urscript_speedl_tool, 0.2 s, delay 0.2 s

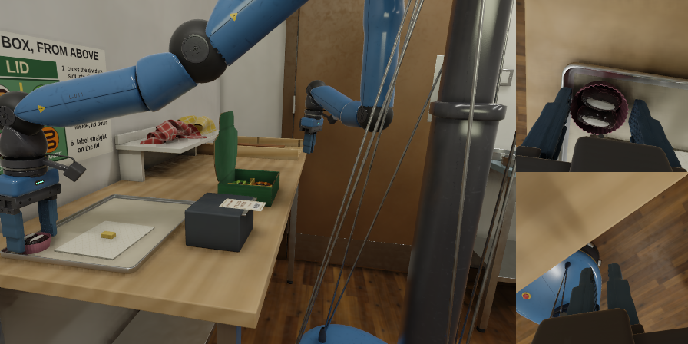R 201 220 1251, -7 100 5, 58 0 81, 14. L -408 273 557, -5 100 0, 20 0 98, 60. Base. Camera 1100, 1 24 97, 100 -3 0

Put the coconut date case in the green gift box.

speedl(in_tool([0.000, 0.000, 0.000, 0.00, 0.00, 0.00]), a=5) # right
rq_move(216) # right
speedl(in_tool([0.001, 0.000, 0.002, 0.00, 0.00, 0.00]), a=5) # left
rq_move(108) # left
set_base([0.000, 0.000, 0.00])
